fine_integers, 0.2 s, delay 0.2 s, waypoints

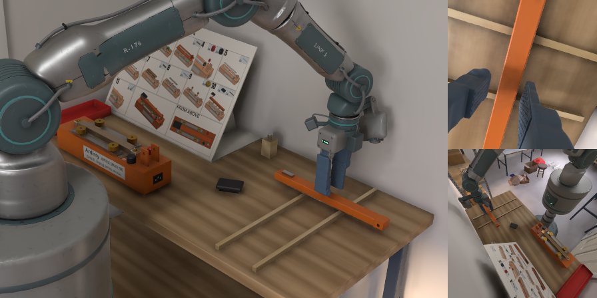R 709 -125 59, 0 1 -100, 99 12 0, 38. Base. Camera -418 -1043 895, 58 67 -47, 77 -64 4
70914,-12495,5876,-20834,-23475,-76,3811,0,0,0

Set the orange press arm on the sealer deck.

70809,-12396,5365,-20831,-23476,-77,3811,-4,15,8
